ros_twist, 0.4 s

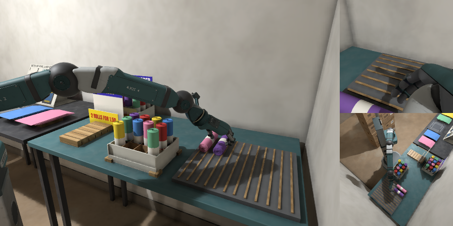R -145 -813 71, 37 -45 -81, -83 -55 -6, 46, tips 15 16 125, 21 77 126, 4 77 126. Base. Camera -713 -279 432, 83 -46 -32, -48 -88 0

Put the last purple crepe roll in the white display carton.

twist: {linear: {x: 0.000, y: 0.002, z: -0.012}, angular: {x: 0.01, y: 0.00, z: 0.00}}
gripper: {position: 0.046}
thumb: {thumb_x: 0.000, thumb_y: 0.000, thumb_z: 0.000}
index: {index_x: 0.000, index_y: 0.000, index_z: 0.000}
middle: {middle_x: 0.000, middle_y: 0.000, middle_z: 0.000}
cmd_vel: {linear: {x: 0.000, y: 0.000}, angular: {z: 0.000}}
